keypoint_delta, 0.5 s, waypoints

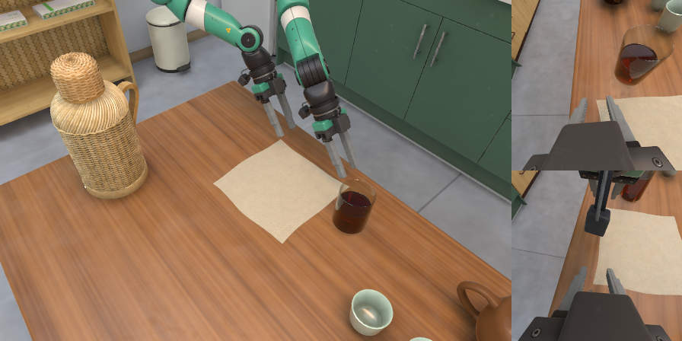R 85 653 759, 39 83 -39, -71 0 -71, 37. L 226 651 612, 40 81 -43, -73 0 -69, 36. Base. Camera 709, 1 73 68, 100 -1 0

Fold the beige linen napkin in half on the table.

R501543495499500502499500502 L498546498500499499500499499 B500500500
